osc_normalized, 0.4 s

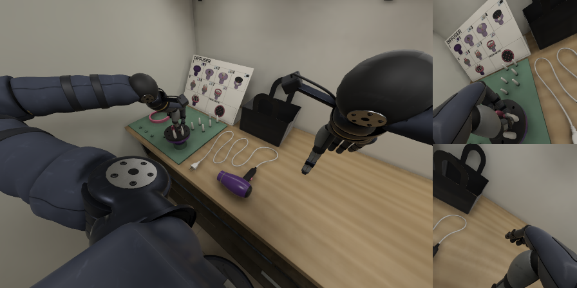R 435 76 235, 0 0 -100, 100 0 0, 96, tips 15 -12 123, 21 106 124, 4 106 125, -13 107 122, -28 104 102. L 299 506 140, 0 0 -100, -86 -50 0, 0, tips 16 -37 124, 16 -56 126, 6 -45 62, -10 -43 56, -22 -42 51. Base. Head 49 44. Camera 104 62 496, 47 54 -70, 76 -65 0

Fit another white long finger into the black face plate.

[0.000, 0.000, 0.000, 0.000, 0.000, 0.000, -1.00, 0.000, 0.000, 0.000, 0.000, 0.000, 0.000, 0.000, 0.000, 0.000, 0.000, 0.000, 0.000, 0.000, 0.000, 0.000, -0.004, -0.003, -0.037, 0.000, 0.000, 0.000, 1.00, 0.000, 0.000, 0.000, 0.000, 0.000, 0.000, 0.000, 0.000, 0.000, 0.000, 0.000, 0.000, 0.000, 0.000, 0.000, 0.000, 0.000, 0.000, 0.000, 0.000]
